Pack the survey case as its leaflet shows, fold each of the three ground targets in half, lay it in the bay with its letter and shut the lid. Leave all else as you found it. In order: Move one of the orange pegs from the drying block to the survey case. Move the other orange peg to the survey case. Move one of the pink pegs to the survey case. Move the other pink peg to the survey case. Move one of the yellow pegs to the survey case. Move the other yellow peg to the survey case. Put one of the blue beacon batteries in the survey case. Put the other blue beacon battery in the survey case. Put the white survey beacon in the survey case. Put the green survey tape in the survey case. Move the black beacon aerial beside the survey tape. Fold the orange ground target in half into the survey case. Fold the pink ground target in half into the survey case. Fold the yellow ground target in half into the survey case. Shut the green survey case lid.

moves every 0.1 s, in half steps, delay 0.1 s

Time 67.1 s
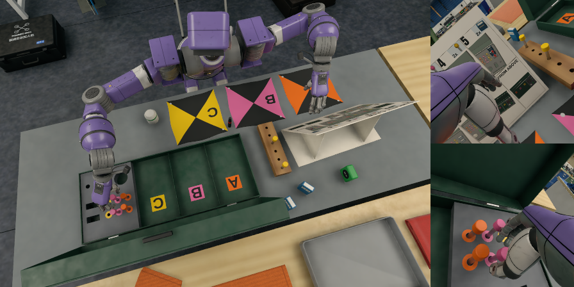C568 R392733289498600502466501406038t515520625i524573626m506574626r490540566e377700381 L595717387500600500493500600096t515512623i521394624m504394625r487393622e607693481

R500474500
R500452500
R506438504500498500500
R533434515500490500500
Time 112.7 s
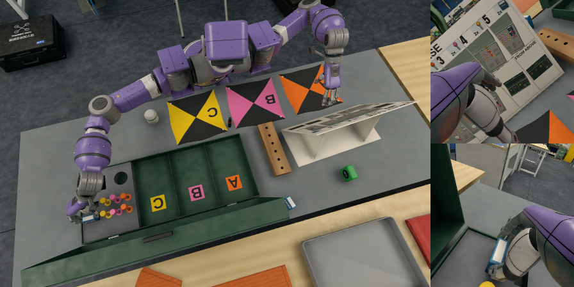C568 R368736271507595469403500476046t515516624i524577625m507577625r490543556e387697368 L609717396500600500485500599096t515512623i521394624m504394625r487393622e604693490

Rt500498500i500502500m500502500
Rt500498500i500502500m500502500
Rt500497500i500503500m500503500
Ri500502500m500502500r500499502
Rt500499500r500499505
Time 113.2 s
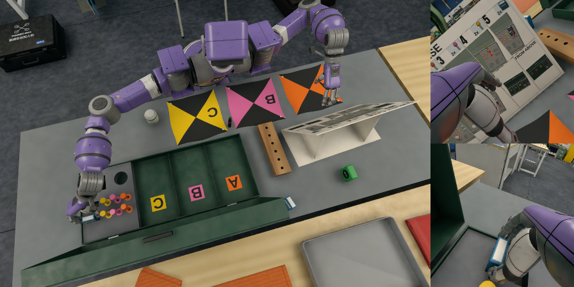C568 R368736271507595470403500476054t515512624i524581625m507581625r490543556e387697368 L609717396500600500485500599096t515512623i521394624m504394625r487393622e604693490

Rr500497506
Rr500498507
hold
Rr500500503
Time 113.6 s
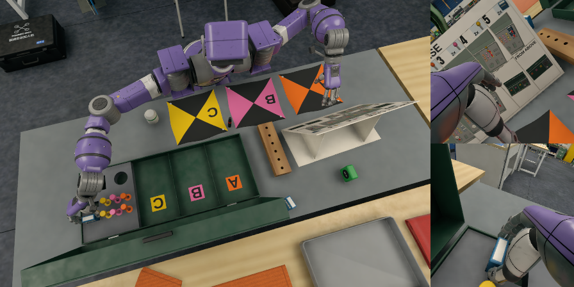C568 R368736271507595470403500476054t515512624i524581625m507581625r490540564e387697368 L609717396500600500485500599096t515512623i521394624m504394625r487393622e604693490

R500496500r500500502
R500474498m499500500
R500450498
R500436500
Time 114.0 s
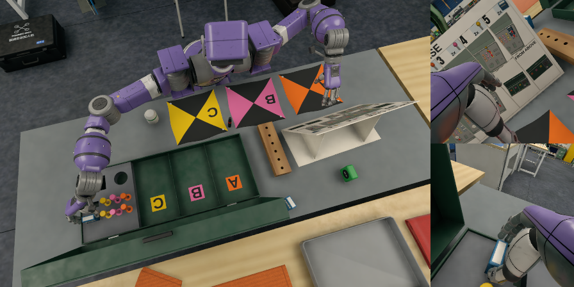C568 R368731271507595470403500476054t515512624i524581625m506581625r490540566e387696367 L609717396500600500485500599096t515512623i521394624m504394625r487393622e604693490

R502440502
R502462502
R500486500
hold
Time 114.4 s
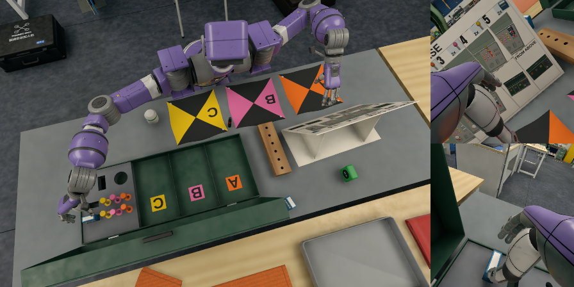C568 R368723271507595470403500476054t515512624i524581625m506581625r490540566e388695366 L609717396500600500485500599096t515512623i521394624m504394625r487393622e604693490

hold
R508492502t500498500i500503500m500503500
R518480505t500494500i500506500m500506500
R534470507500496500500i500506500
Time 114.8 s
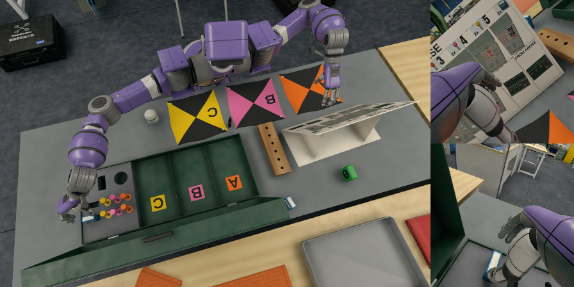C568 R369722271507595470403500476056t515511624i524583625m506583625r490540566e388695366 L609717396500600500485500599096t515512623i521394624m504394625r487393622e604693490

R548468512502488500500
R555478516504478502500t500499500
R559490520506468502500
R563498519506464502500
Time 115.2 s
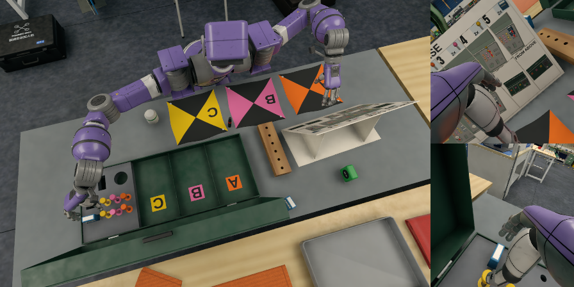C568 R380716274509596472406499465066t515506624i524587625m506587625r490540566e387694367 L609717396500600500485500599096t515512623i521394624m504394625r487393622e604693490

R563500517506464502500
R563500517506466504500
R565498517506464504500
R563498519506464502500
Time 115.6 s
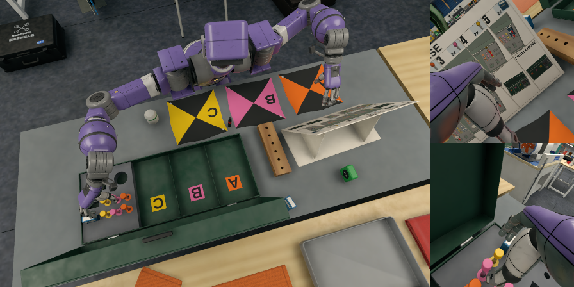C568 R395716279513597480421498439066t515506624i524587625m506587625r490540566e385695372 L609717396500600500485500599096t515512623i521394624m504394625r487393622e604693490

R561498518506466502500
R561498516506466502500
R565498517506464502500
R567498519504464502500
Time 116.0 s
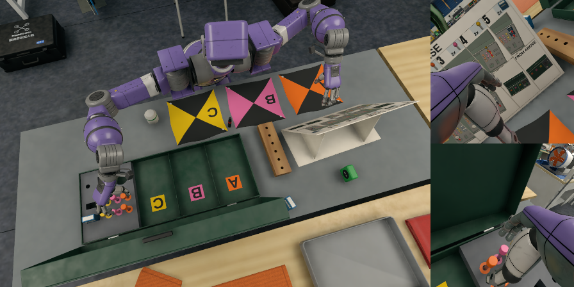C568 R408716283515598487439499421066t515506624i524587625m506587625r490540566e384695373 L609717396500600500485500599096t515512623i521394624m504394625r487393622e604693490

R573500521504466504500
R585500521504466506500
R597500520504468506500e511488478 Le498500500
R605500520504466508500
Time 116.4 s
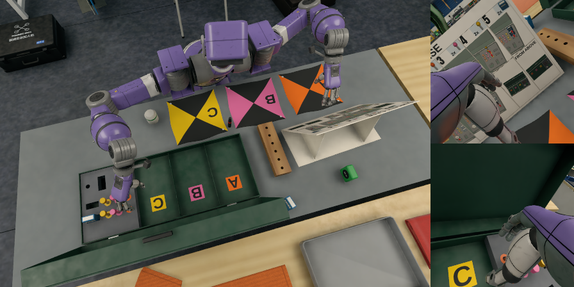C568 R423716287513599493457499410066t515506624i524587625m506587625r490540566e385695372 L609717396500600500485500599096t515512623i521394624m504394625r487393622e604693490

R603498520502468508500
R603504520502468508500
R601502520502468508500
R597502520504468508500e532482461
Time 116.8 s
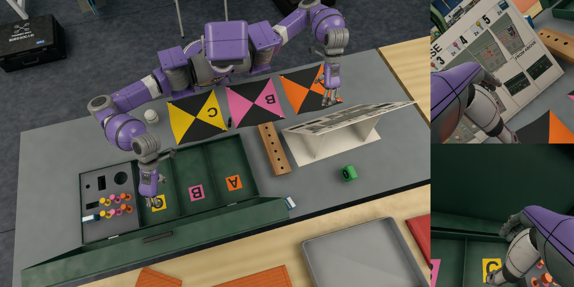C568 R447716292507600497482498402066t515506624i524587625m506587625r490540566e391692362 L609717396500600500485500599096t515512623i521394624m504394625r487393622e604693490

R597504520504468508500
R597502520502470508500
R599504522502470506500
R599502522502474504500
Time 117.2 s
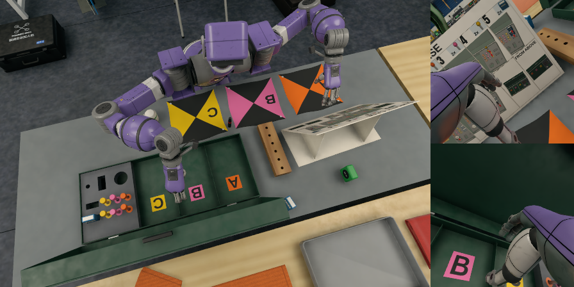C568 R468717297502600499505499400066t515506624i524587625m506587625r490540566e399688353 L609717396500600500485500599096t515512623i521394624m504394625r487393622e604693490

R599500520502478502500e554478456
R601500520500482500500 Le498496502
R601500520500486500500
R601502522500486500500
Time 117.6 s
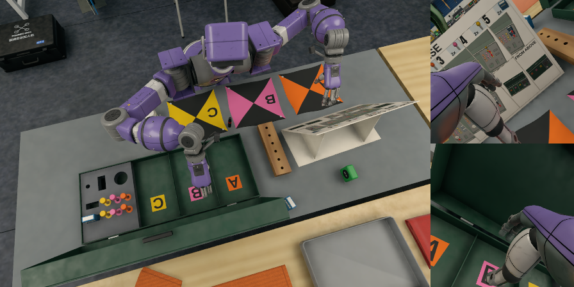C568 R486717301500600500518500402066t515506624i524587625m506587625r490540566e408685346 L609717396500600500485500599096t515512623i521394624m504394625r487393622e604693490

R603506522500486500500
R603504522500486498500
R603504522500486498500
R603504522500486500500e583486473
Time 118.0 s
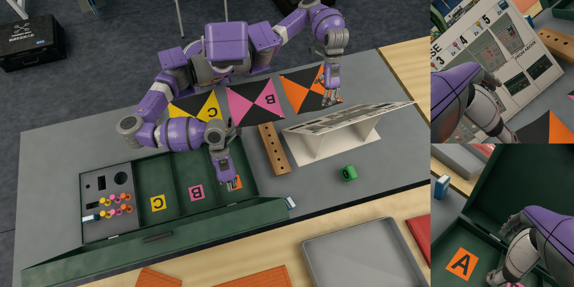C568 R511718306500600500529500404066t515506624i524587625m506587625r490540566e428682336 L609717396500600500485500599096t515512623i521394624m504394625r487393622e604693490

R599506520500486500500e583486479
R599506516498486498500e585492483
R600510508500488498500e587498487
R598510490500490500500
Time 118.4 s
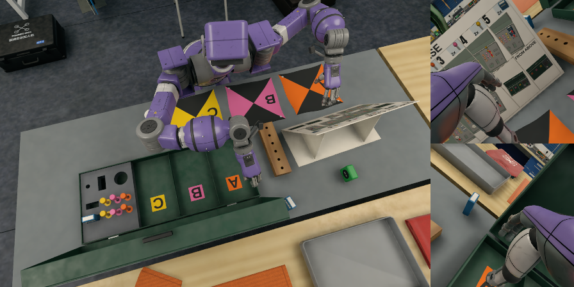C568 R531719310500600500538500407066t515506624i524587625m506587625r490540566e446680332 L609717396500600500485500599096t515512623i521394624m504394625r487393622e604692490

R599514476500490500500
R593512468498492498500
R590514464498492498500
R580514449
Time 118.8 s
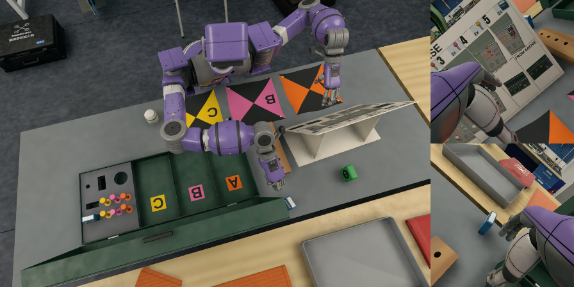C568 R552722304500600501543501410066t515506624i524587625m506587625r490540566e466682332 L609717396500600500485500599096t515512623i521394624m504394625r487393622e604693490

R567516431e578514513
R553520418498498498500e569516517
R541526418 Le500498502
R527544437
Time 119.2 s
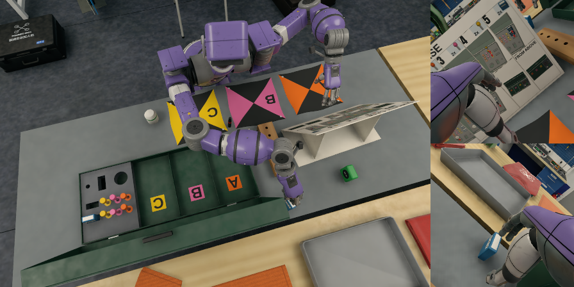C568 R564726289500600501545501411066t515506624i524587625m506587625r490540566e482686336 L609717396500600500485500599096t515512623i521394624m504394625r487393622e604692490

R516558463
R505550480
R500536492
R498520496
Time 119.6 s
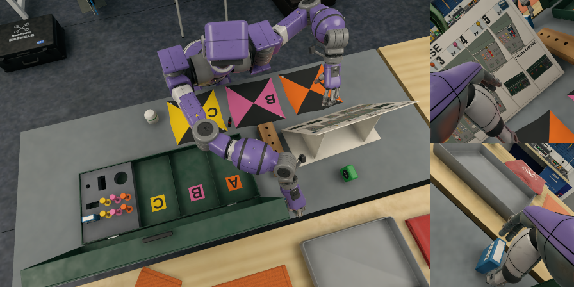C568 R566735284500600500545500411066t515506624i524587625m506587625r490540566e486691337 L609717396500600500485500599096t515512623i521394624m504394625r487393622e604693490

hold
hold
hold
R506500498t500505500i500495500m500495500
R510500498
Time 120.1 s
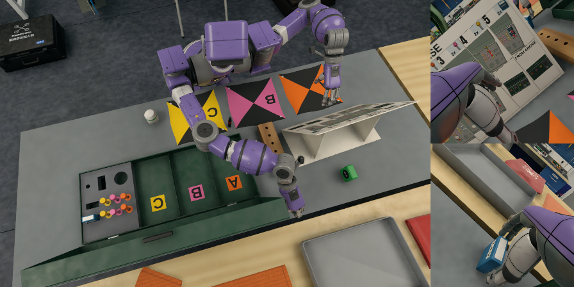C568 R567737283500600500545500411064t515507625i524586625m506586625r490540566e486693337 L609717396500600500485500599096t515512623i521394624m504394625r487393622e604693490

Ri500495500m500495500
R502500498t500504500i500495500m500495500
Rt500504500i500495500m500495500
Rt500504500i500495500m500495500
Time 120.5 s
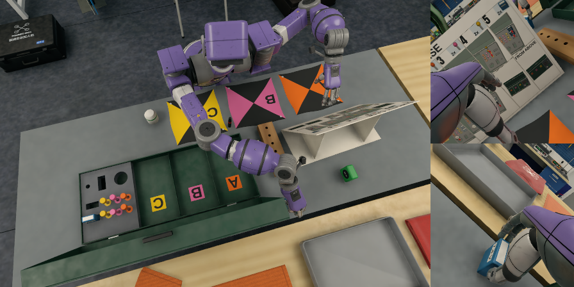C568 R568737283500600500545500411051t515513624i524579625m506579625r490540566e488693337 L609717396500600500485500599096t515512623i521394624m504394625r487393622e604693490

Rt500504500i500495500m500495500
Rt500504500i500495500m500501500
Ri500499500m500499500
Rt501511498i499496499m500495498r500500498
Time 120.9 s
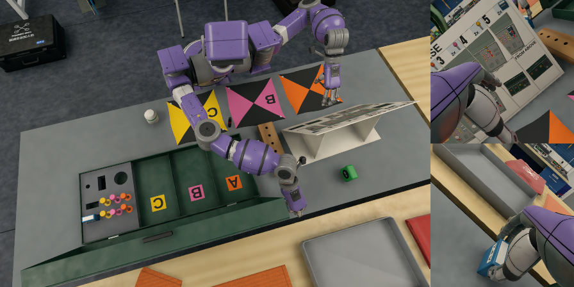C568 R568737283500600500545500411047t515515625i524577626m506578625r490540566e488693337 L609717396500600500485500599096t515512623i521394624m504394625r487393622e604693490

Rt501518497i499491499m500490498r500500497
Rt501519496i499490498m500489497r500500497
Rt501520496i499488498m500488497r500500497
Rr500500497
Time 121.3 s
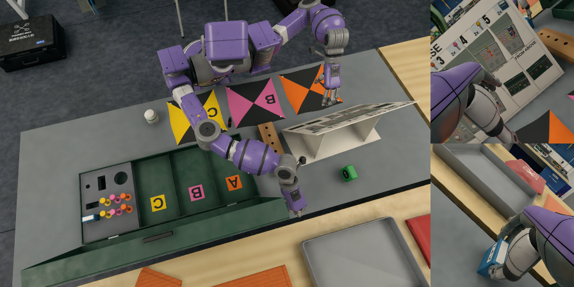C568 R568737283500600500545500411045t515516624i523576625m506576625r490540563e488693337 L609717396500600500485500599096t515512623i521394624m504394625r487393622e604693490

Rr500500497
Rr500500497
R500498500
R500486502t501521496r500501497
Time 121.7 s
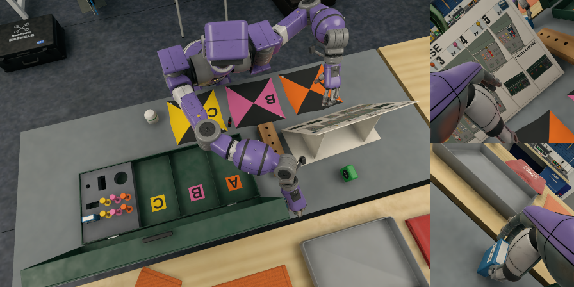C568 R568737283500600500545500411045t515516624i523576625m506576625r490540559e488693337 L609717396500600500485500599096t515512623i521394624m504394625r487393622e604693490

R500470502
R498450508
R493438518r500501499
R480446547e459460486
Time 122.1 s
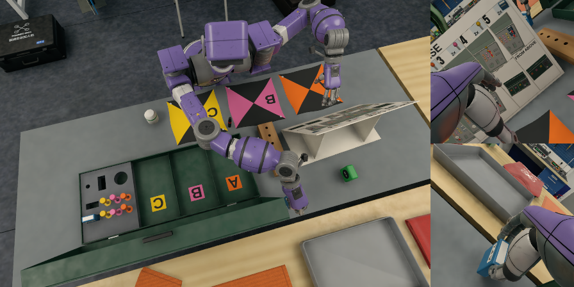C568 R567728285501600500545500411045t515516624i523576625m506576625r490542557e487688337 L609717396500600500485500599096t515512623i521394624m504394625r487393622e604693490

R465462575e431464479
R452478588e423472479
R446480588502502500500e427478485
R427486565502504502500e420486487
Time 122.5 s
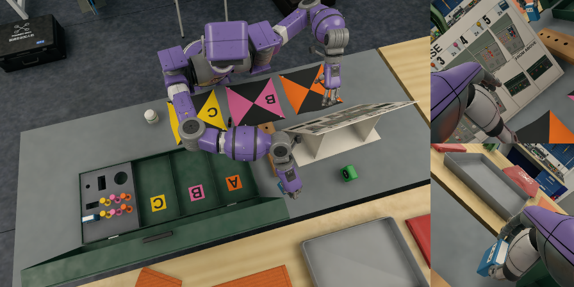C568 R558722301501600499544499410045t515516624i523576625m506576625r490542556e472682333 L609717396500600500485500599096t515512623i521394624m504394625r487393622e604693490

R408484540502506502500e408486490
R397484526502506500500e402488494 Le500502500
R395480522502506500500e402490500
R397480516502508500500e406492506
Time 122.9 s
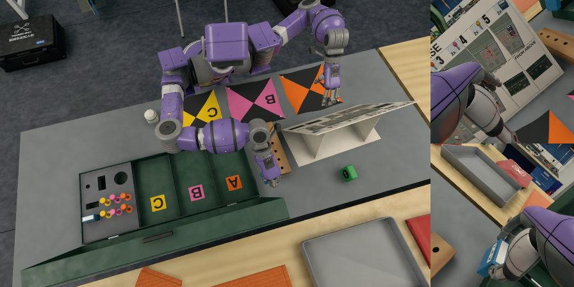C568 R538718308501600499541498409045t515516624i523576625m506576625r490542556e452680332 L609716396500600500485500599096t515512623i521394624m504394625r487393622e604693490

R396486508502510502500e408500510
R392488494502512502500e407500516
R395492482502512502500
R393494476502514502500
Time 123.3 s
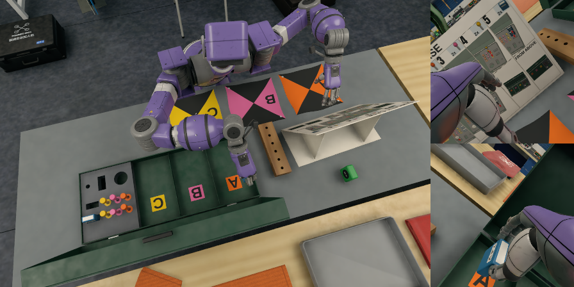C568 R517716307501600499534499406045t515516624i523576625m506576625r490542556e433680335 L609717396500600500485500599096t515512623i521394624m504394625r487393622e604693490

R389494476502514500500
R389494478502514500500e412514537
R391494480502514502500e418510541
R397492480500514502500e430508541
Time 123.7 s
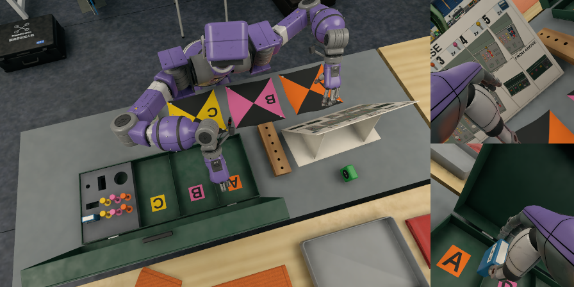C568 R494715303501600500524500403045t515516624i523576625m506576625r490542556e415683342 L609717396500600500485500599096t515512623i521394624m504394625r487393622e604693490

R399490478500514500500e434512543
R397490478500516500500e438514546
R397492480500518502500e446514544
R395492482500524502500e450514544
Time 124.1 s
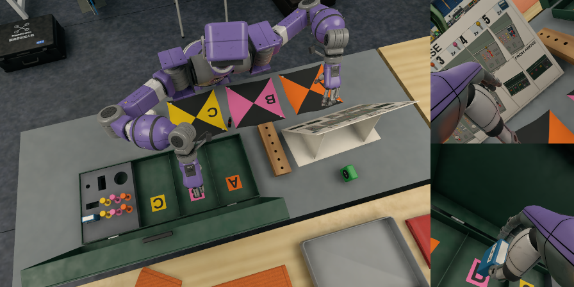C568 R472713298501600500512500401045t515516624i523576625m506576625r490542556e401686351 L609717396500600500485500599096t515512623i521394624m504394625r487393622e604693490

R397492484500528500500e456512542
R396496486500530500500
R398496486500530502500
R396492488500530502500
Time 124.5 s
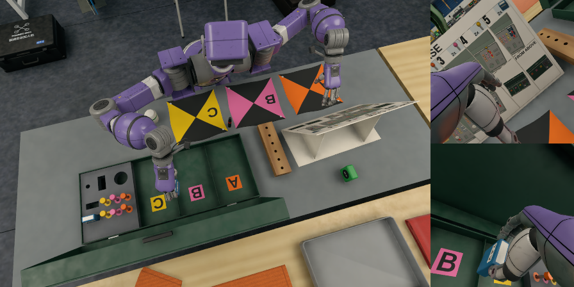C568 R450712295501600500492500400045t515516624i523576625m506576625r490542556e393689360 L609717396500600500485500599096t515512623i521394624m504394625r487393622e604693490

R392490488500530500500
R392490488500530500500
R396492486500530502500
R396492486500530502500
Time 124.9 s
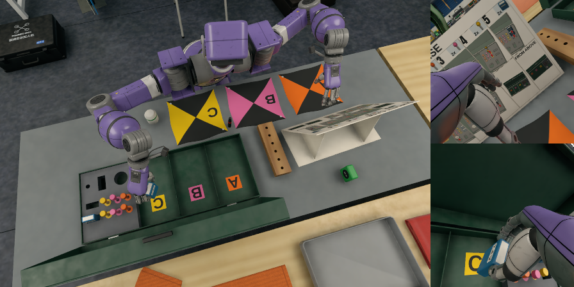C568 R428710292501600500470500405045t515516624i523576625m506576625r490542556e388692367 L609717396500600500485500599096t515512623i521394624m504394625r487393622e604693490

R400496486500532500500
R402498486500534500500
R410500486500536502500
R416500487500538502500
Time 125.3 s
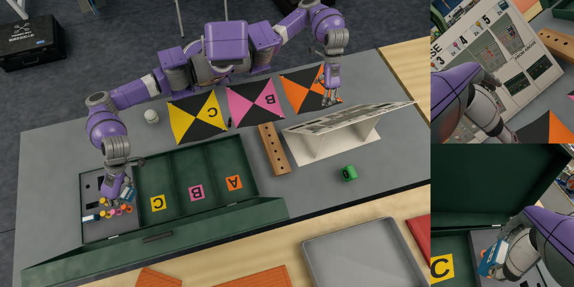C568 R407709289501600500448500414045t515516624i523576625m506576625r490542556e386693370 L609717396500600500485500599096t515512623i521394624m504394625r487393622e604693490

R420500487500538502500
R420500491500536502500
R422500493500536500500
R422500493498538500500
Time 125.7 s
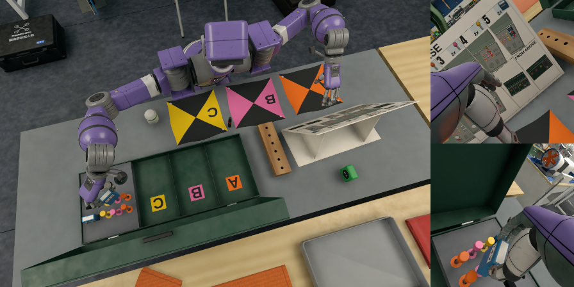C568 R390710287501600500427501431045t515516624i523576625m506576625r490542556e386693369 L609717396500600500485500599096t515512623i521394624m504394625r487393622e604693490

R422500491500538502500e506490490 Le498500500
R422500491500536502500
R422500491498536502500
R426514491500536502500
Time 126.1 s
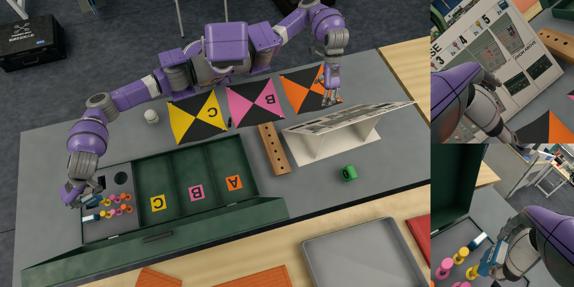C568 R376710285501600500413501450045t515516624i523576625m506576625r490542556e388691367 L609717396500600500485500599096t515512623i521394624m504394625r487393622e604693490

R438528492500536502500
R460550494500530502500
R484564497500520502500
R498558500500512500500
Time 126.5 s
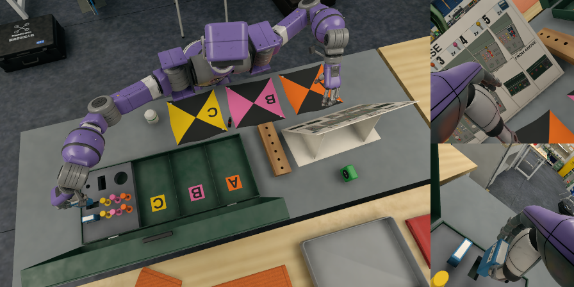C568 R365719284500600500404500473045t515516624i523576625m506576625r490542556e390692363 L609717396500600500485500599096t515512623i521394624m504394625r487393622e604692490

R502538502498508500500
R502518500
hold
R500500500
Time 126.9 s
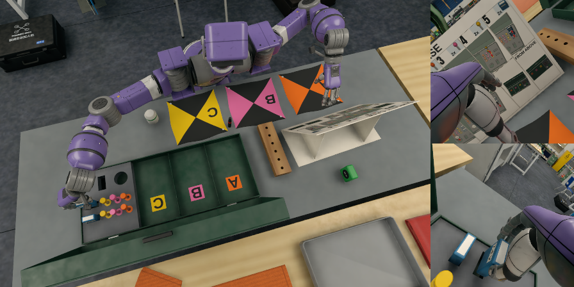C568 R365725284500600499403500476045t515516624i523576625m506576625r490542556e389694364 L609717396500600500485500599096t515512623i521394624m504394625r487393622e604693490

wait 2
R500504500
R500508500
R500512500
R500514500
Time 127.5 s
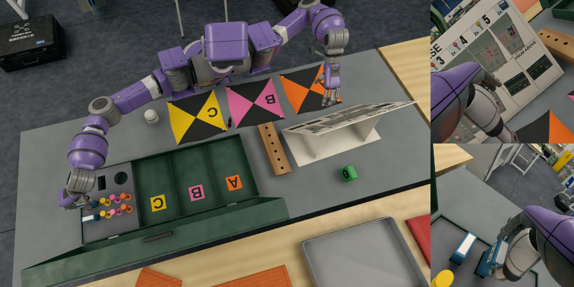C568 R365726284500600499403500476045t515516624i523576625m506576625r490542556e389694364 L609717396500600500485500599096t515512623i521394624m504394625r487393622e604692490

R500516500
R502516500
R502512500
R502508498
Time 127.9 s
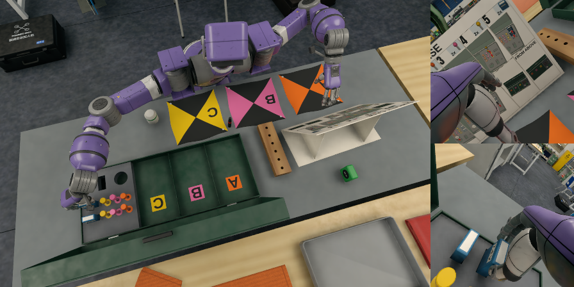C568 R365730284500600499403500476045t515516624i523576625m506576625r490542556e389695365 L609717396500600500485500599096t515512623i521394624m504394625r487393622e604692490

hold
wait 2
R500502500
R500506500
R500514502
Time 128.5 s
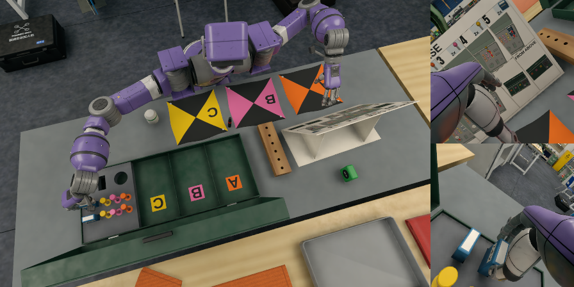C568 R365731283500600499403500476045t515516624i523576625m506576625r490542556e389695365 L609717396500600500485500599096t515512623i521394624m504394625r487393622e604692490

R500518502
R500520500
R500520498
R500516500
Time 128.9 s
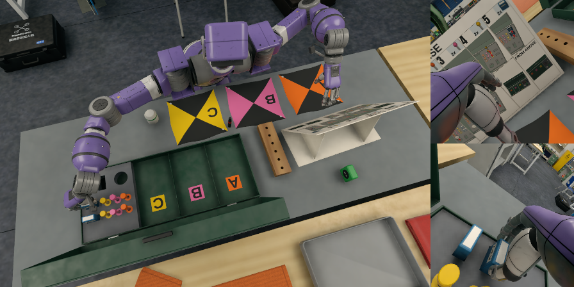C568 R365734284500600499403500476045t515516624i523576625m506576625r490542556e388696365 L609717396500600500485500599096t515512623i521394624m504394625r487393622e604692490

R500510500
R500506500
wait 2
Rt501511499i500495499m499495499
Rt501500500i500500501m500499500
Rt500499500i500501500m500501500
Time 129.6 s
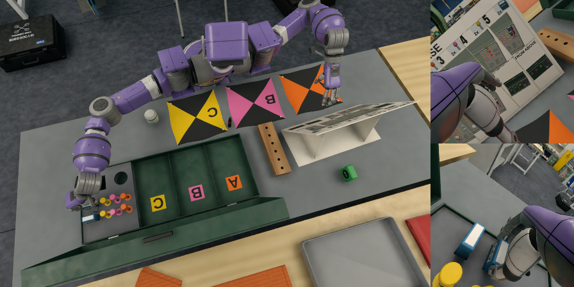C568 R365736283500600499403500476046t515515624i524576625m506577625r490542556e388696365 L609717396500600500485500599096t515512623i521394624m504394625r487393622e604692490

Rt500499500i500501500m500501500
Rt500498500i500502500m500502500
Rt500498500i500503500m500503500
Rt500497500
Rt500499500i500502500r500499503
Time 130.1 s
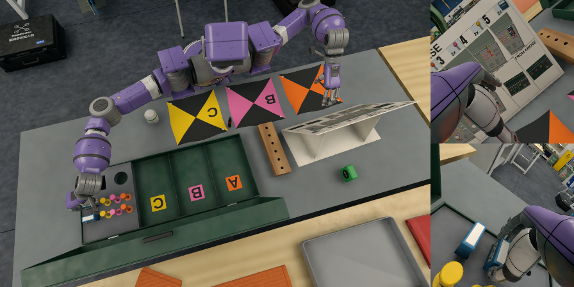C568 R365736283500600499403500476053t515512624i524580626m506580625r490542556e388696365 L609717396500600500485500599096t515512623i521394624m504394625r487393622e604693490

Rm500501500r500499505
Rr500498506
Rr500499506
Rr500500505
